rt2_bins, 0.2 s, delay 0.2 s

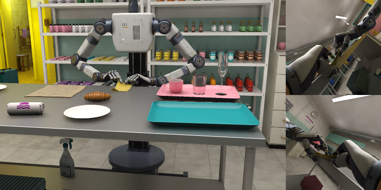R 343 -33 920, 54 68 -50, 31 40 87, 0, tips 15 37 126, 17 52 126, 7 45 63, -10 43 56, -22 41 51. L 340 21 897, 53 -68 -51, -14 52 -84, 24, tips 15 -19 125, 15 -74 125, 7 -43 74, -10 -41 66, -21 -39 60. Base. Camera 2134 417 1288, -96 -16 -24, -17 99 -1

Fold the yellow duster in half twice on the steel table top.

0 128 128 128 128 128 128 255 128 128 128 128 128 128 128 128 128 128 128 128 128 128 128 128 126 131 124 132 131 217 128 128 128 128 129 128 128 128 128 128 128 128 128 128 128 128 128 128
